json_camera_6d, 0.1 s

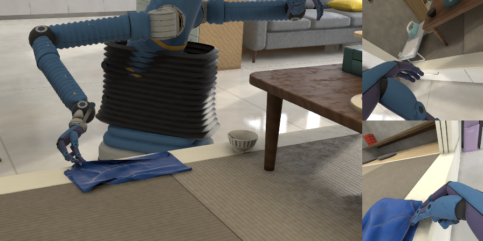R -344 137 1830, 45 74 -49, -85 20 -48, 0, tips 16 31 144, 15 46 142, 6 37 68, -9 36 58. L 543 -466 2426, -2 95 32, -94 -13 31, 116, tips 15 27 139, 23 -111 142, 6 -111 142, -10 -112 137. Camera 749, 2 -95 -32
{"right": {"position": [-0.344, 0.137, 1.830], "rotation": [0.258, -0.639, -0.724, -0.854, 0.200, -0.480], "gripper": 0.000, "thumb": [0.016, 0.031, 0.144], "index": [0.015, 0.046, 0.142], "middle": [0.006, 0.037, 0.068], "ring": [-0.009, 0.036, 0.058]}, "left": {"position": [0.543, -0.466, 2.426], "rotation": [-0.330, 0.294, -0.897, -0.944, -0.128, 0.305], "gripper": 0.116, "thumb": [0.015, 0.027, 0.139], "index": [0.023, -0.111, 0.142], "middle": [0.006, -0.111, 0.142], "ring": [-0.010, -0.112, 0.137]}}

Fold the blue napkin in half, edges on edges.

{"right": {"position": [-0.348, 0.138, 1.833], "rotation": [0.267, -0.634, -0.726, -0.854, 0.193, -0.482], "gripper": 0.000, "thumb": [0.015, 0.040, 0.144], "index": [0.016, 0.038, 0.139], "middle": [0.007, 0.036, 0.066], "ring": [-0.009, 0.036, 0.058]}, "left": {"position": [0.543, -0.466, 2.426], "rotation": [-0.330, 0.294, -0.897, -0.944, -0.128, 0.305], "gripper": 0.116, "thumb": [0.015, 0.027, 0.139], "index": [0.023, -0.111, 0.142], "middle": [0.006, -0.111, 0.142], "ring": [-0.010, -0.112, 0.137]}}
